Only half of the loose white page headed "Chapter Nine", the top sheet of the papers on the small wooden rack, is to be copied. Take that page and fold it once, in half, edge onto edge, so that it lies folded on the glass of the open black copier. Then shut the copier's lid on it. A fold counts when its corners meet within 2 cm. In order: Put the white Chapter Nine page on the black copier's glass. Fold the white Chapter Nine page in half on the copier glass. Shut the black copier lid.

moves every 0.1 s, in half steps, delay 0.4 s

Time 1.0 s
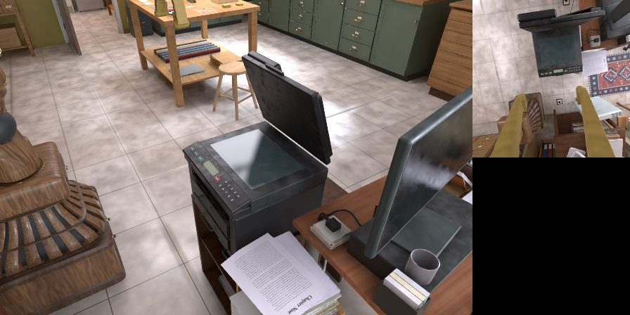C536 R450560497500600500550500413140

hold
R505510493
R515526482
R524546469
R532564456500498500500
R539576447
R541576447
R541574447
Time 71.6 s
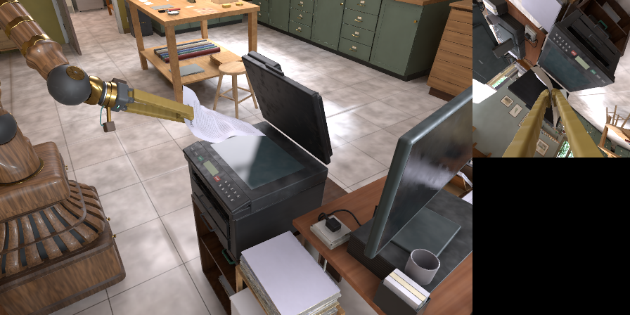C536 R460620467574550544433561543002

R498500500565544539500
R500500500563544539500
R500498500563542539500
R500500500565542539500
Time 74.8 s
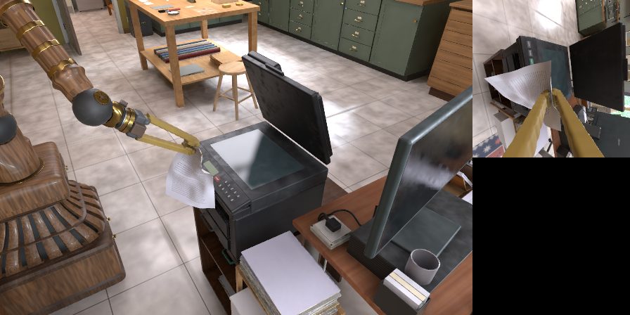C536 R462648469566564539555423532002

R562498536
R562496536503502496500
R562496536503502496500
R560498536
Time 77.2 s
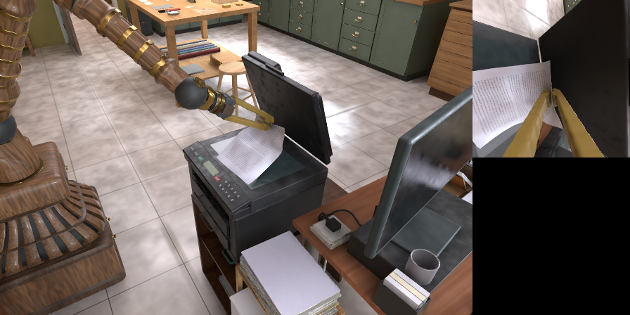C536 R523649504571556542548417528002

R524530519503494494500
R514536514505496493500
R505538507505496491500
R498534502505496493500
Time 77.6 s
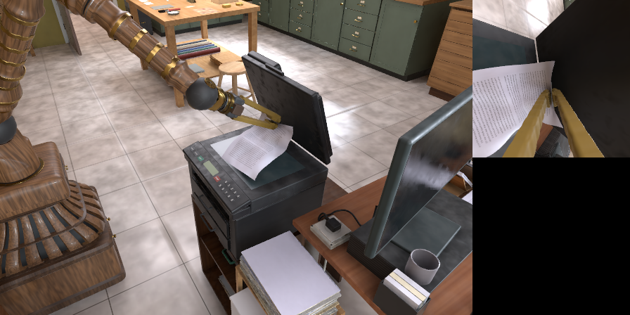C536 R530651509571555545546416529002

R496526499505496495500
R496516499
R496508499502500498500
hold
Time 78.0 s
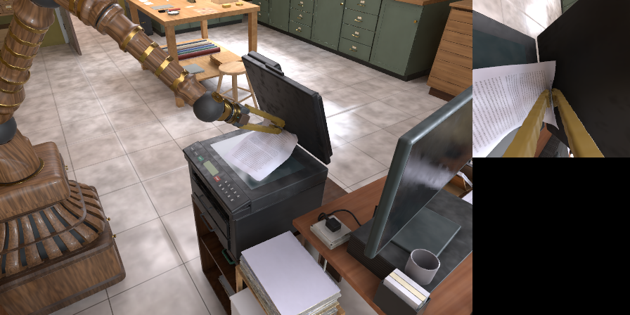C536 R533659513571550549541414529002

hold
hold
R493500495503498496500
R481502487505496493500
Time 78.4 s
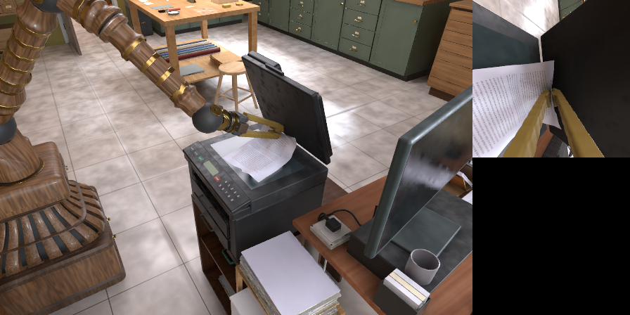C536 R532663512572547551538412527002

R471506478510496489500
R462510471512496485500
R460512470510494487500
R460516470507494491500
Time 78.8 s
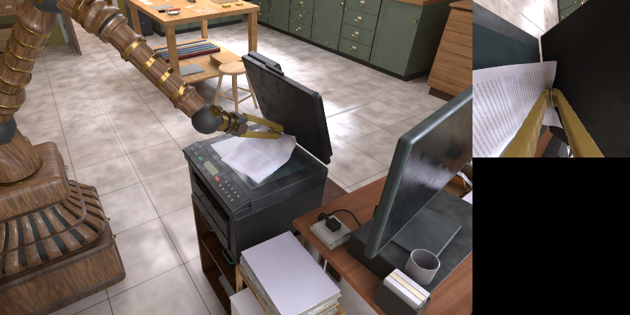C536 R532663512572546552537411527002

R462516471505496493500
R464516471505496493500
R467516473505496495500
R473518478504498497500
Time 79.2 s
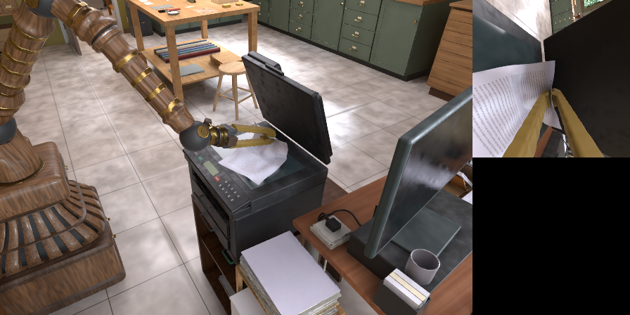C536 R524665506575536556528407522002

R480514483
R487508490502500498500
R492504497
hold
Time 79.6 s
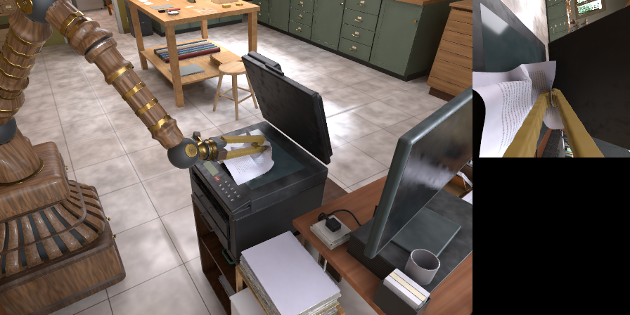C536 R516669500575529560523404519002

R500500500
hold
hold
hold
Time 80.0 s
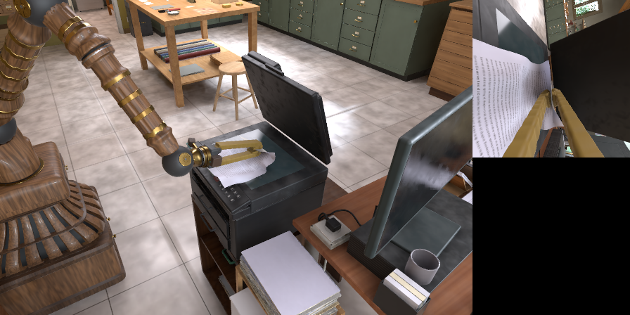C536 R513671498575528560521404517002

hold
hold
hold
hold
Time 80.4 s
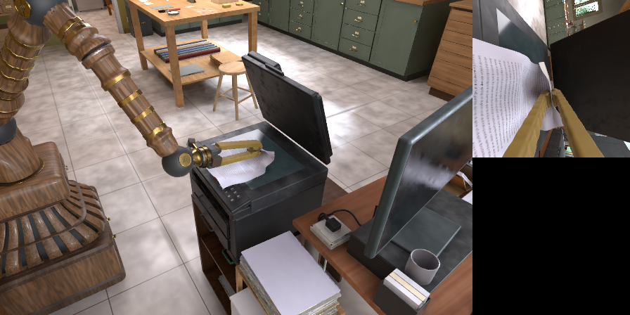C536 R513671498575528560522404517002

hold
hold
hold
hold
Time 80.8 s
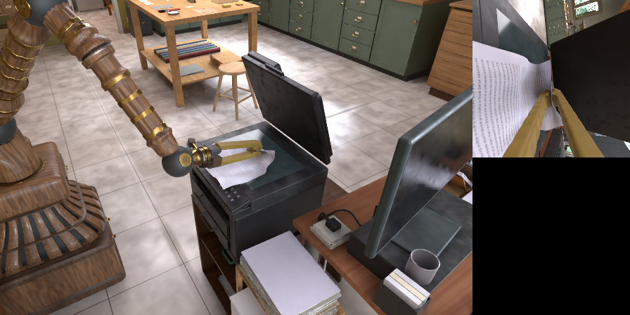C536 R513671498575528560521404517002

hold
hold
hold
hold
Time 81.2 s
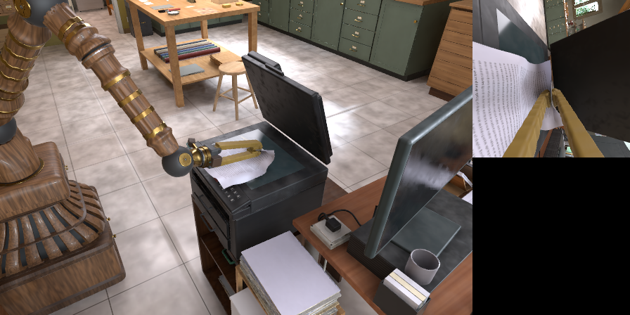C536 R513671498575528560521404517002

hold
hold
hold
hold
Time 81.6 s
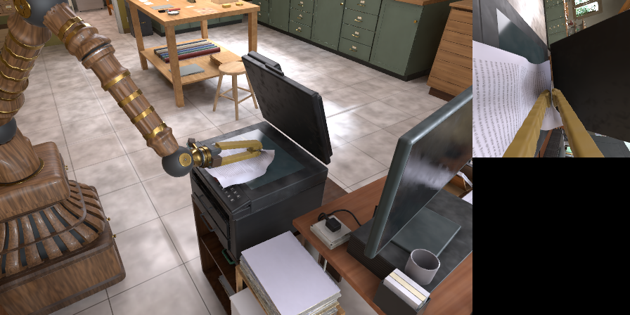C536 R513671498575528560521404517002

hold
hold
hold
hold
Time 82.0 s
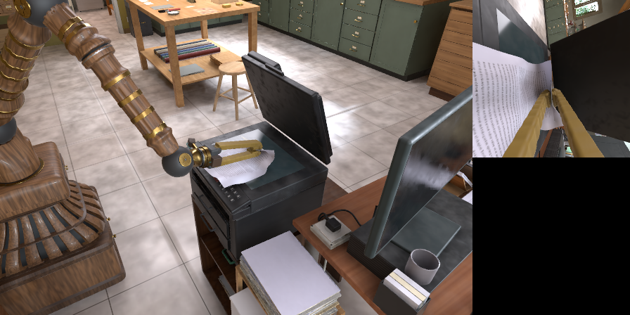C536 R513671498575528560521404517002

hold
hold
hold
hold
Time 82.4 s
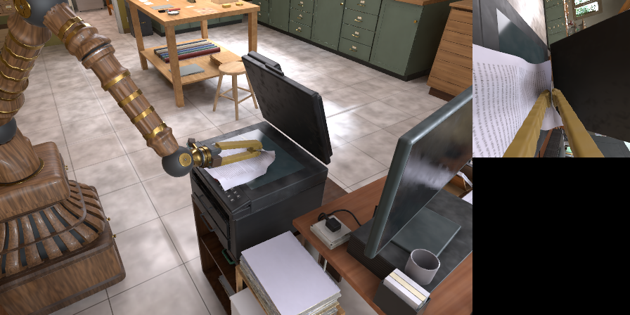C536 R513671498575528560521404517002

R507498505
R517496512498502502500
R526496520497504504500
R531494522497506506500
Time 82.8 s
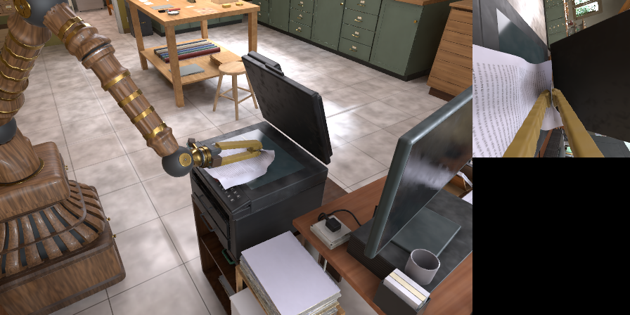C536 R513671498575528560521404517002

R531492522495506505500
R528490520493506505500
R524490519495506505500
R522490515495504505500
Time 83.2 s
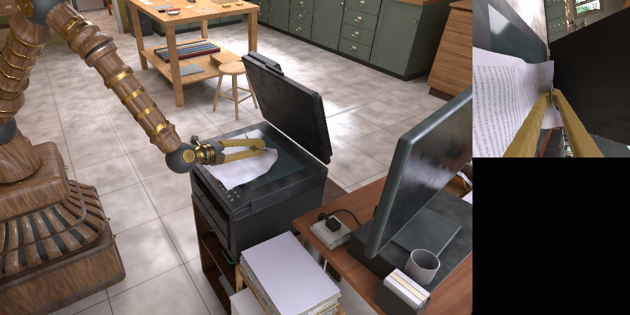C536 R516671500575529559523404518002

R517492512495504505500
R511494510497502504518
R505494505497502504500
R502492500497500504538
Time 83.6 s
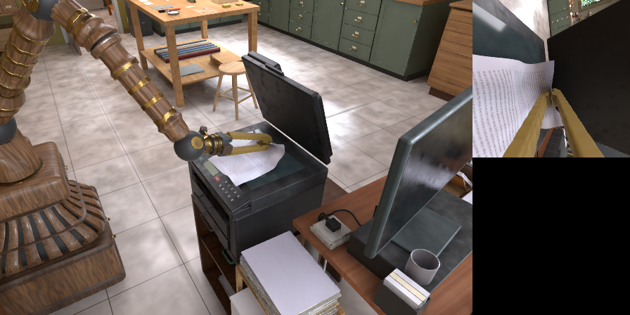C536 R522669505576534555528406520002

R500488500497500504500
R500484500497500504540
R498478500495500505540
R495474495495500507540
